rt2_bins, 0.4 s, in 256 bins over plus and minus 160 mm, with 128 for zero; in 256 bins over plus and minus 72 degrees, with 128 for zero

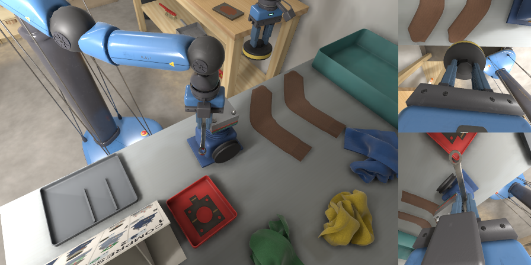R 691 -96 1076, 0 0 -100, -89 -46 0, 13. L 688 298 1107, 0 0 -100, -60 -80 0, 36. Base. Camera 878 -437 1589, -29 49 -82, 86 51 0

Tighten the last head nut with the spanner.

0 118 130 129 128 127 116 255 128 128 128 128 128 128 255 128 128 128
